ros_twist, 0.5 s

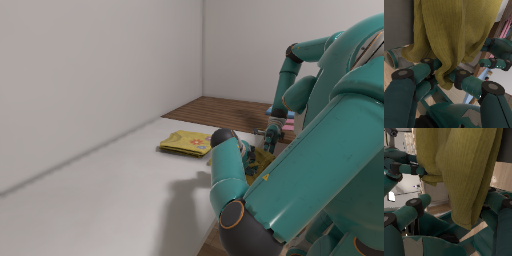R 245 -128 808, 1 93 -36, 4 -36 -93, 48, tips 0 -32 145, 12 33 146, -12 33 146. L 265 -12 821, -19 -75 -63, 7 -65 76, 0, tips 0 4 142, 12 -9 147, -12 -9 146. Base. Camera 118 694 1229, 44 -82 -37, -88 -48 -1

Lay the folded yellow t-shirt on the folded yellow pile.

right_twist: {linear: {x: 0.002, y: -0.011, z: -0.025}, angular: {x: 0.04, y: 0.03, z: 0.00}}
right_gripper: {position: 0.018}
right_thumb: {thumb_x: 0.000, thumb_y: 0.025, thumb_z: -0.002}
right_index: {index_x: 0.000, index_y: -0.022, index_z: -0.001}
right_middle: {middle_x: 0.000, middle_y: -0.025, middle_z: -0.001}
left_twist: {linear: {x: 0.000, y: 0.000, z: 0.000}, angular: {x: 0.00, y: 0.00, z: 0.00}}
left_gripper: {position: 0.000}
left_thumb: {thumb_x: 0.000, thumb_y: 0.000, thumb_z: 0.000}
left_index: {index_x: 0.000, index_y: 0.000, index_z: 0.000}
left_middle: {middle_x: 0.000, middle_y: 0.000, middle_z: 0.000}
cmd_vel: {linear: {x: 0.000, y: 0.000}, angular: {z: 0.000}}
